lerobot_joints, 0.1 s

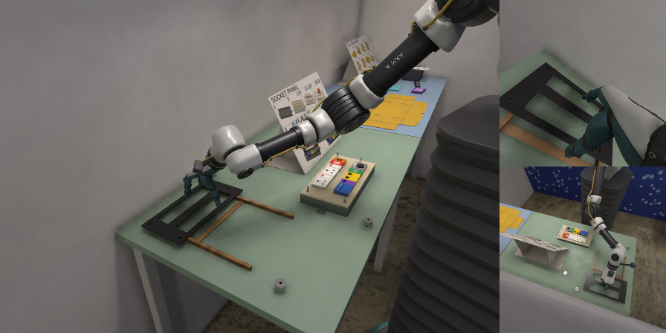R joints 10 37 62 2 -61 69, 398 -630 62, -1 0 -100, 30 -95 0, 96, tips 15 -11 123, 24 103 125, 6 106 125, -10 40 66, -21 39 60. Torso joints 454. Base. Camera 777 84 599, -54 -69 -48, -77 64 -4
{"j1.pos": 10.4, "j2.pos": 36.9, "j3.pos": 62.4, "j4.pos": 1.7, "j5.pos": -60.9, "j6.pos": 68.7, "grip.pos": 100, "thumb_x.pos": 15.0, "thumb_y.pos": -11.0, "thumb_z.pos": 122.9, "index_x.pos": 23.6, "index_y.pos": 103.4, "index_z.pos": 125.1, "middle_x.pos": 6.4, "middle_y.pos": 105.6, "middle_z.pos": 125.1, "ring_x.pos": -10.3, "ring_y.pos": 40.3, "ring_z.pos": 65.9, "little_x.pos": -21.4, "little_y.pos": 38.7, "little_z.pos": 60.0, "t1.pos": 453.6, "forward.pos": 0.0, "left.pos": 0.0, "turn_left.pos": 0.0}

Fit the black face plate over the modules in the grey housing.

{"j1.pos": 10.8, "j2.pos": 36.5, "j3.pos": 60.6, "j4.pos": 1.6, "j5.pos": -58.9, "j6.pos": 68.8, "grip.pos": 100, "thumb_x.pos": 14.8, "thumb_y.pos": -11.8, "thumb_z.pos": 123.4, "index_x.pos": 24.0, "index_y.pos": 105.6, "index_z.pos": 123.8, "middle_x.pos": 6.4, "middle_y.pos": 105.4, "middle_z.pos": 125.1, "ring_x.pos": -10.3, "ring_y.pos": 40.2, "ring_z.pos": 65.8, "little_x.pos": -21.1, "little_y.pos": 39.2, "little_z.pos": 59.7, "t1.pos": 453.6, "forward.pos": 0.2, "left.pos": 0.0, "turn_left.pos": 0.0}
